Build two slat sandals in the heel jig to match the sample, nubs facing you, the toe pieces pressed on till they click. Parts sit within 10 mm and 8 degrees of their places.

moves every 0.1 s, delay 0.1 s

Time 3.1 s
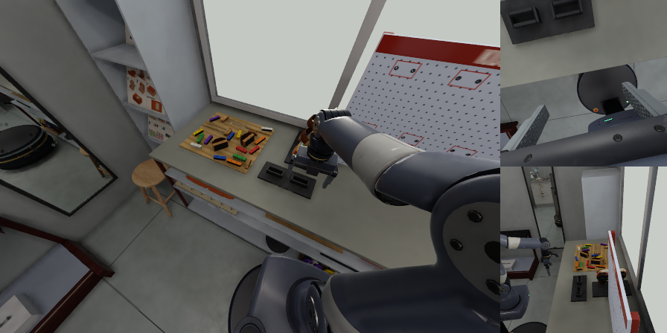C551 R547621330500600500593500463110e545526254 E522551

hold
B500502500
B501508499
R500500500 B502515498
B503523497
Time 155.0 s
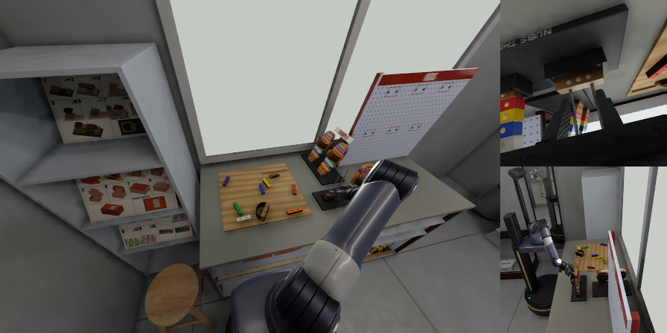C543 R619692400486570570402501479038e590583323 E488543

R500505499
R500501498
hold
hold
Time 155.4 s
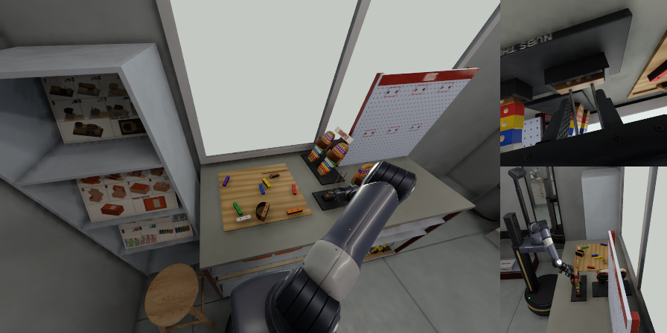C543 R619694400486570570402501479038e590586324 E488543

R499502499499500500514
R499502499499500500512
R499501499
hold
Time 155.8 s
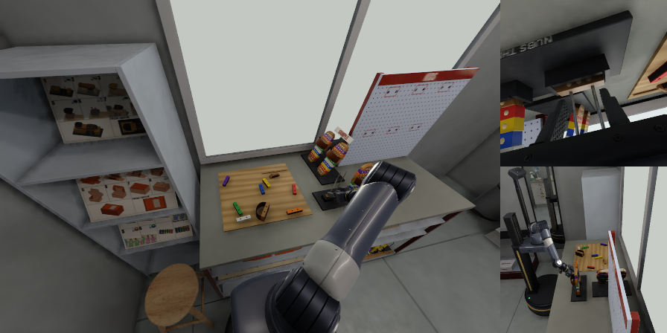C543 R619695400486570570402500480050e590586324 E488543

hold
hold
R502491490
R502482480499500499500
R496476471495497497500
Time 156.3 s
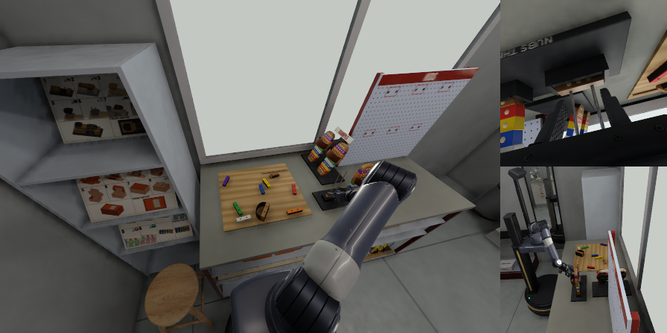C543 R619693398486570570402500479050e590584322 E488543

R487475468489493494540
R474480474484487491540
R463487482480482488538
R459493492479479485500
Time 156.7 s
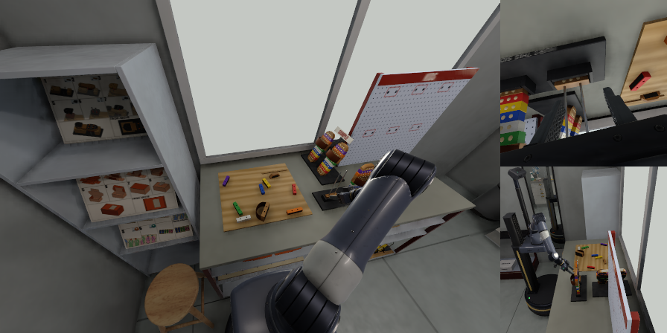C543 R613684387485581557405505469063e584569318 E488543

R459496502480477485500
R460499512480475484500
R461501518481475483500
R464504523482477482500
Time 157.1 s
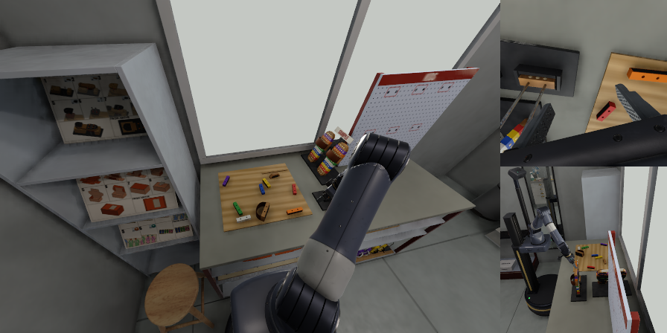C543 R596682387491596526424510436092e569563324 E488543

R468505527484478481500
R471504532486478479500
R472502535489478477500
R474505535490479476500
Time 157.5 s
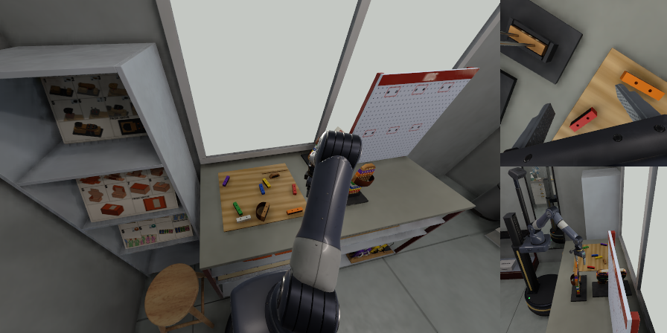C543 R582684399515599502453509412092e553569338 E488543

R477509533490481476500
R481516530489483476500
R486521523490487478500
R493525512494493485500
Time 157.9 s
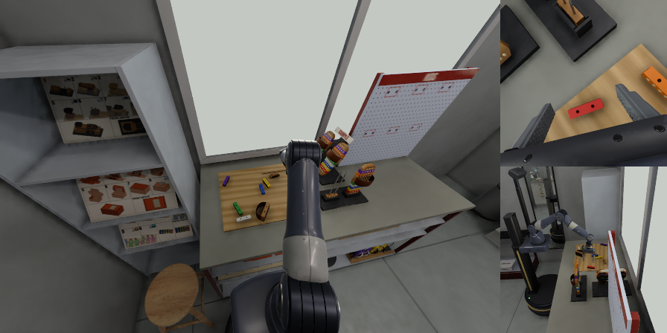C543 R572688414550587496484505401092e537585349 E488543

R498524503497497493500
R501514499
hold
R500500499
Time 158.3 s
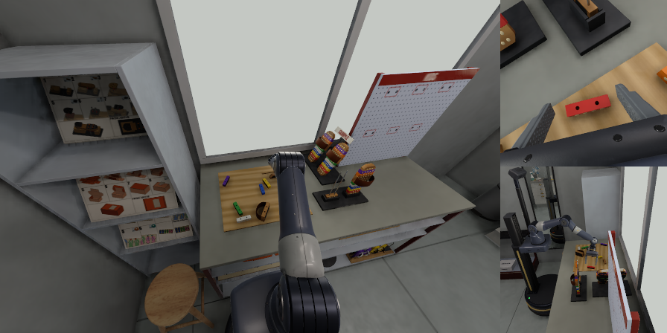C543 R570697417562578494490500400092e532599354 E488543

hold
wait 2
R501499499
hold
R501499499
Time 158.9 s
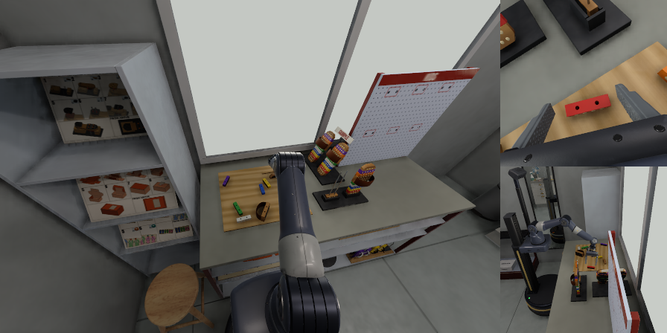C543 R570698417562579494490500400092e532599354 E488543

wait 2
R501509499
R501519498
R501523498
R501519500
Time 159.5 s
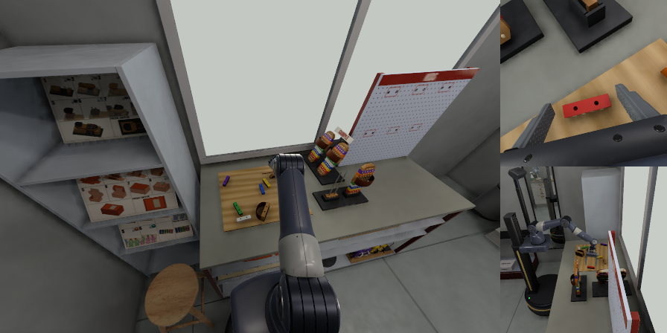C543 R570702416561579494490500400092e532602355 E488543

R500511500
R500503499
hold
R500499499501500500472
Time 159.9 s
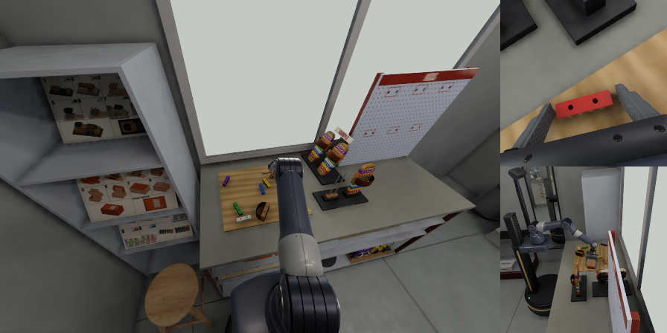C543 R570707417562579494490500400092e532607355 E488543

hold
R500499499500500500500
hold
hold
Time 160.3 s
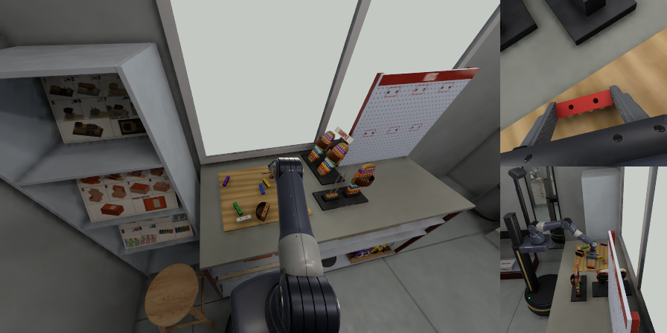C543 R570707417562579495491501400076e532606355 E488543

hold
R500498499
R500490500
R500481500
R500473499
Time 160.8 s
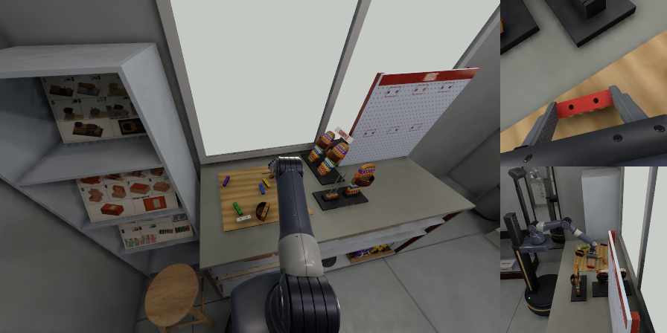C543 R570705417562579495491501400075e532605355 E488543

R499468499
R499469499
R500475499
R500486499
